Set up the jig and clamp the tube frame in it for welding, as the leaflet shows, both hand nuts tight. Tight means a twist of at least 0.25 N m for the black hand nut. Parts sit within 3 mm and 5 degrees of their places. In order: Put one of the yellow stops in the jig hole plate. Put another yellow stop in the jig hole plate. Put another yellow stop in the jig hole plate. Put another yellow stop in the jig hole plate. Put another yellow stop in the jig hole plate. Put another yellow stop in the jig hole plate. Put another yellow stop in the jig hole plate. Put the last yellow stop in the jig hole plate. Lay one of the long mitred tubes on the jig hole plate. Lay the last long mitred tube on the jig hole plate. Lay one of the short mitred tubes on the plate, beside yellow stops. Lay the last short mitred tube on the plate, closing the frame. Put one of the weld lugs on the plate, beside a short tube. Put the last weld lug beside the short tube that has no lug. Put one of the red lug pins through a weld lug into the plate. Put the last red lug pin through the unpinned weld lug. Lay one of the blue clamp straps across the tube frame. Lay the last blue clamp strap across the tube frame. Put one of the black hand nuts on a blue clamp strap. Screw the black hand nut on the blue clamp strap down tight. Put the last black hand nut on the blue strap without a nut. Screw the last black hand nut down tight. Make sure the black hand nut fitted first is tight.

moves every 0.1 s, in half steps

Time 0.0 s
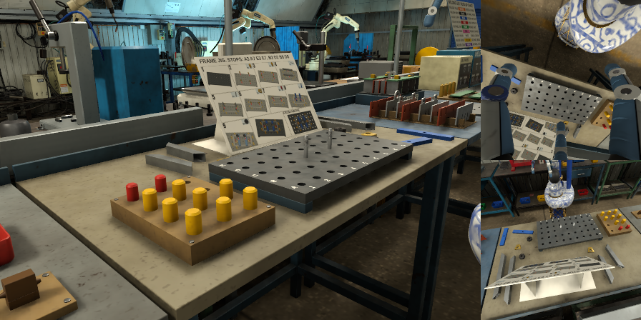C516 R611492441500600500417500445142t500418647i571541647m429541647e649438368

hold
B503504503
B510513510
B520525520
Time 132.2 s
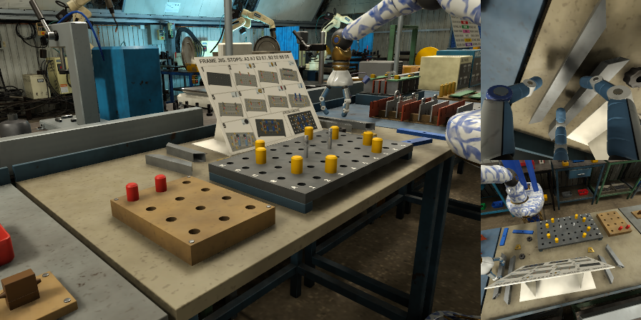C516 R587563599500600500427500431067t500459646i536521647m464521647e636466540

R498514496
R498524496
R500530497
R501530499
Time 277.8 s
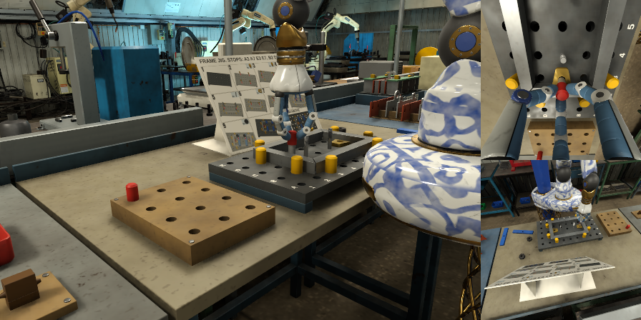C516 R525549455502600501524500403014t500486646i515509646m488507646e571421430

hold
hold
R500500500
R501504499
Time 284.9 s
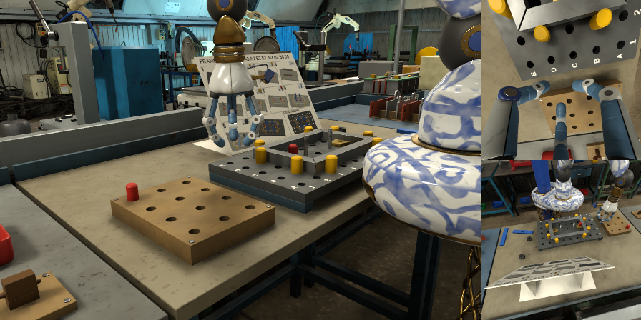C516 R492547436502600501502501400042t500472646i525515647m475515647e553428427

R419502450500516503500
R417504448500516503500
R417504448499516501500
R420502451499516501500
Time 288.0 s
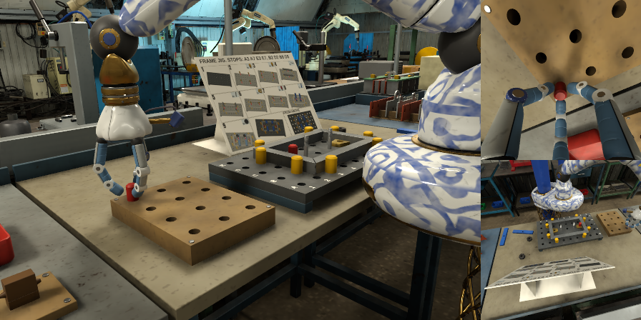C516 R448561410500600500472500404023t500480647i517510647m483510647e521457415

Rt500506500i495497500m505497500
Rt500500499i497498499m505497499
Rt500503498m502499499
Rt500511495i488492493m511494494
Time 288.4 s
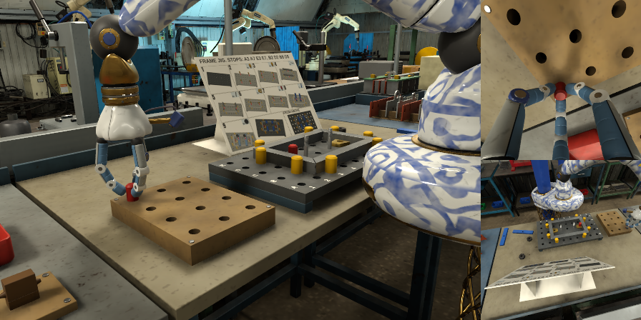C516 R448561410500600500472500404018t500482647i515509647m486508647e521457415

Rt500519491i478487486m520489487
Rt500523487i472484480m526485481
Rt500522488m525485482
R500498500t500516492i480487487m518489489
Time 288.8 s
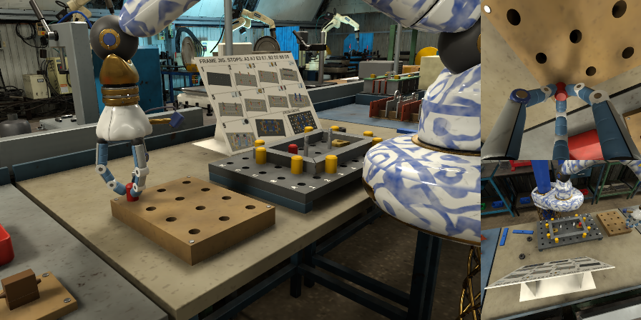C516 R448562410500600500472500404015t500485646i513509647m488508646e521457415

R500490500m517489489
R500480500i481487487
R500468500
R500458500
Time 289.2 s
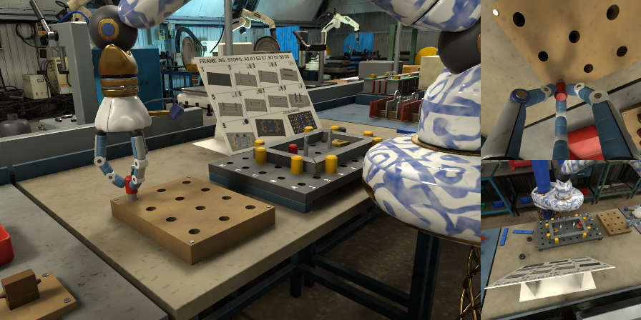C516 R448557410500600500472500404015t500484646i513509647m487508646e522456415

R500448500t500518491i478485485m520488487
R500438500t500520490i476484483m522486485
R503428503t500522488i474482480m524485482
R509422508
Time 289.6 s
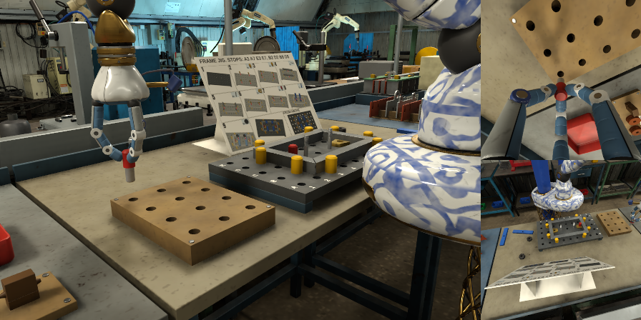C516 R448544410500600500472500404015t500484646i513509647m488507646e525450415

R531428523500504500500
R554444539500508500500m524486483
R573466553500510497500
R579486562500512497500
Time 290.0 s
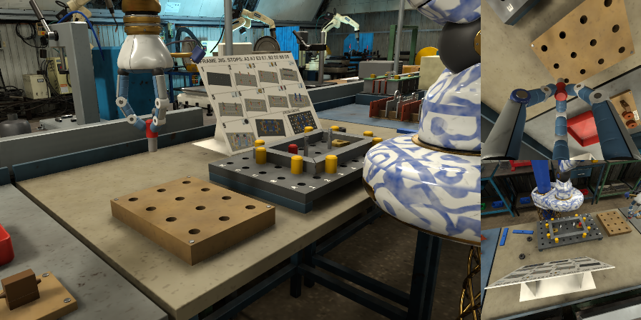C516 R460534419500600500467500406014t500484646i513509647m488508646e535439418

R582498564500512497500
R585500564500510500500
R588500564500510500500
R589500563500512497500
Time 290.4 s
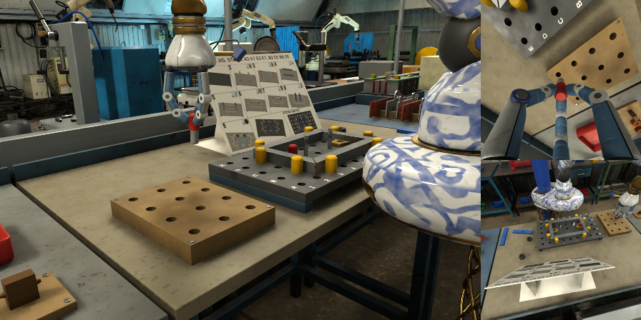C516 R478534432499600500460500409014t500484646i513509647m488508646e548429422

R586500563500512497500
R585500561500512497500
R585498561501512499500
R585496561501510499500
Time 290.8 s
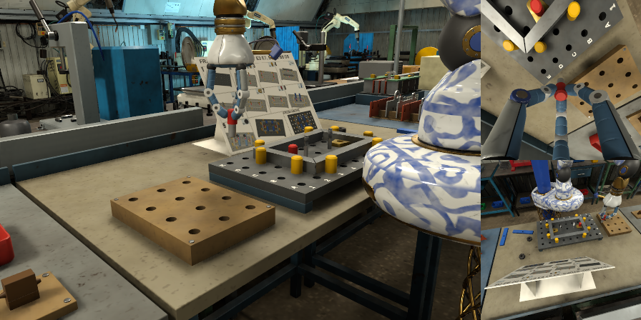C516 R496534445499600500452500412014t500484646i513509647m488508646e560423424

R586496560500510497500i475481480m523485483
R588498561500512497500
R588500561501512499500
R588502561500512500500
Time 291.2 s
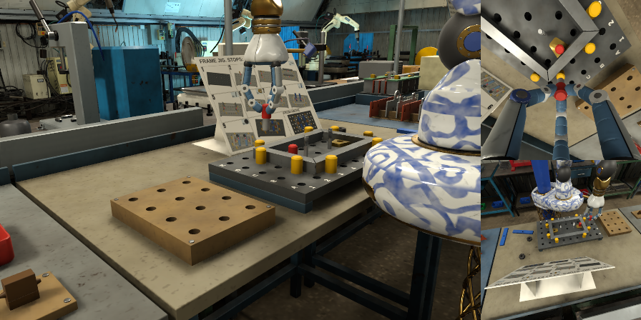C516 R514534457499600500445500416014t500484647i513508647m489508645e571419424

R586502560499512499500
R585500561500510497500m520485485
R583498563501510499500
R583500563501512499500
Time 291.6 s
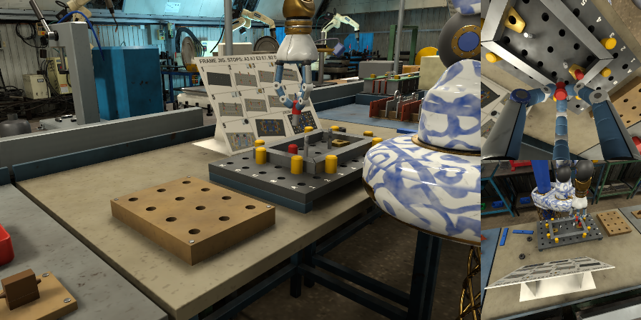C516 R532534470499600500439499421014t500484647i513508647m490507645e578418424

R580500560501512499500
R577500558501510499500
R570498551501510499500
R564500548501508499500i475480480m518484486
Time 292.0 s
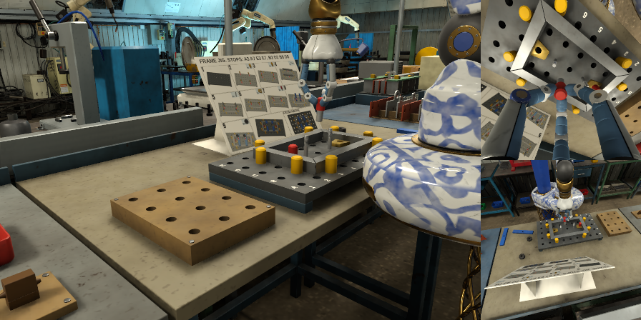C516 R548534482499600500433500426014t500484647i513508647m490507645e582417426

R558500543501508499500
R554498539500508497500
R550504535500508497500
R544514529500506500500
